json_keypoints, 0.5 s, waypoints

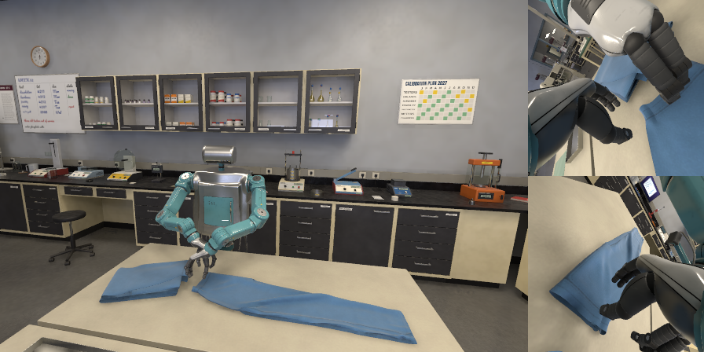R 498 58 106, 20 4 -98, 2 100 4, 50, tips 15 14 125, 21 79 125, 4 79 125. L 595 59 108, 20 -4 -98, 1 100 -3, 50, tips 15 -14 124, 21 -79 125, 4 -79 125. Base. Camera 1595 531 778, -97 -16 -18, -16 99 1
{"right": {"points": [474.1, 53.9, 223.8, 497.0, 23.4, 104.8, 498.5, 93.1, 107.7], "thumb": [14.8, 14.4, 124.6], "index": [21.2, 79.2, 125.5], "middle": [4.1, 79.2, 125.4]}, "left": {"points": [570.7, 63.1, 225.3, 595.3, 93.6, 106.6, 594.5, 23.8, 109.0], "thumb": [15.0, -14.4, 124.4], "index": [21.2, -79.3, 125.4], "middle": [4.3, -79.2, 125.3]}, "base": [0.0, 0.0, 0.000]}

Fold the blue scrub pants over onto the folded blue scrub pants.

{"right": {"points": [467.0, 50.3, 167.7, 496.7, 10.4, 53.1, 498.1, 80.2, 50.5], "thumb": [14.9, 14.8, 124.6], "index": [21.1, 79.3, 125.5], "middle": [4.1, 79.3, 125.3]}, "left": {"points": [547.1, 54.5, 170.4, 565.5, 80.5, 49.5, 564.5, 10.6, 54.6], "thumb": [15.0, -14.1, 124.4], "index": [21.1, -79.4, 125.5], "middle": [4.4, -79.2, 125.3]}, "base": [0.0, -0.4, 0.000]}
